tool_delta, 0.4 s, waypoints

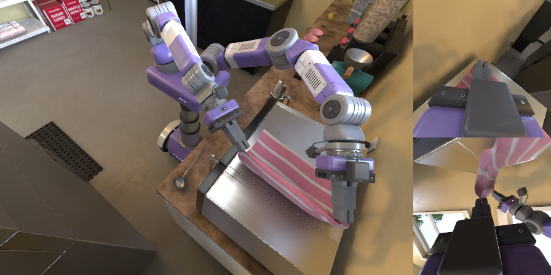R 120 419 246, 55 31 -77, 81 0 58, 2. L 312 400 74, -4 48 -88, -100 0 5, 2. Camera 825, 5 84 54, 100 -6 0

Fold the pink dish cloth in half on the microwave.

R487535489500500500502 L505478473500500500501
